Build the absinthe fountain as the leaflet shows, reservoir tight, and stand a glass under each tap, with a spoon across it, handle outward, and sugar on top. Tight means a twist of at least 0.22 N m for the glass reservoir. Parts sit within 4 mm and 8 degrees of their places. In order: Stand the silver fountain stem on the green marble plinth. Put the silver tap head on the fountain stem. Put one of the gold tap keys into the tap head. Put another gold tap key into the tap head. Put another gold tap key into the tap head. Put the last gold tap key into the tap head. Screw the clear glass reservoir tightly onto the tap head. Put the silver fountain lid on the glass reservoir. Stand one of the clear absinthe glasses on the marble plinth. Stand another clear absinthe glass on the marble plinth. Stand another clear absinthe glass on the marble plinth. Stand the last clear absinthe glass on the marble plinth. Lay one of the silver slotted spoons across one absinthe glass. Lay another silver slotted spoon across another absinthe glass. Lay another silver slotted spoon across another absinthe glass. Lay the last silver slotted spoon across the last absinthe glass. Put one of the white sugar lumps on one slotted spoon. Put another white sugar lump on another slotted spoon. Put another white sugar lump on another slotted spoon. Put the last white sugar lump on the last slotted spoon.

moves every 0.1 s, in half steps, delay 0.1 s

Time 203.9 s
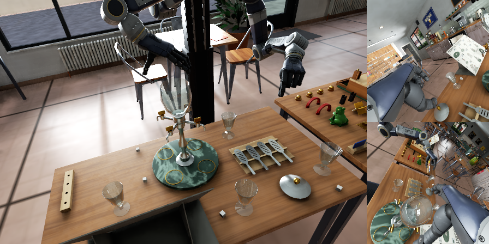C537 R476578422501600505600499498096t515474615i521620616m504620617r488621613l472615594e511511455 L579612429473585454522552583029t515484624i515423625m506457574r490460565l479461559e593613544

R445490489511532496500 L503510483502480510500t500503500i500497500m500500501r500500501l500500501
R443490490512532497500e449500474 L505510485502480510500
R444492487512532497500 L505510485503480512500
R444492487512532497500 L505510485503478512500
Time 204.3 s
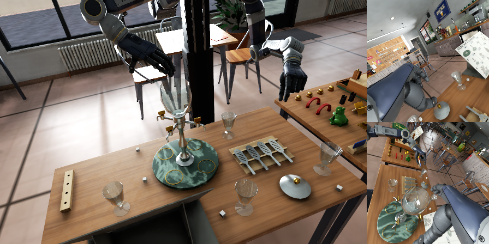C537 R464576419506599512597498474096t515474615i521620616m504620617r488621613l472615594e501511449 L580615425473583452506551586030t515484624i515422625m506457574r490460566l479461560e589614543

R444494487510532498500 L503510485502478510500
R444494487510532498500 L505512485502480510500
R444496487509532496500e448502485 L507512486503480512500
R450498486509532494500 L505510487503480512500
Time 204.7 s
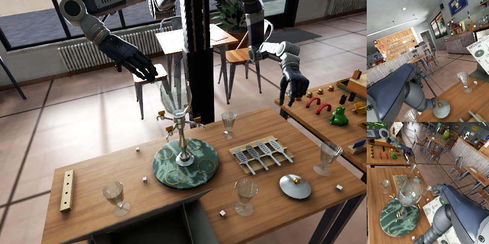C537 R452574416512597519587499451096t515474615i521620616m504620617r488621613l472615594e490512444 L581617421474582450488549586032t515485624i515421625m506457574r490460566l479461560e586615542

R454502485509532492500 L505510485502480510500
R462506486506532491500 L507510484502480510500
R466510485506532489500 L509508484500478510500
R468514484506532489500 L509510484503478512500
